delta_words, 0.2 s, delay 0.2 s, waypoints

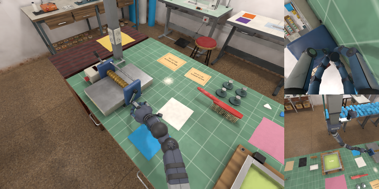R -35 634 427, -42 45 79, -77 27 -57, 15, tips 0 -17 147, 19 -1 147, 0 15 145, -16 -1 146. Base. Head -44 51. Camera 1550, 0 78 63, 100 0 0

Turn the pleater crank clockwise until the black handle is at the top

R left 13 up 21 near 13 tipnear 4 cw 6 tipleft 15 close 14t500513493i483501491m500489495r513499494 B500500500
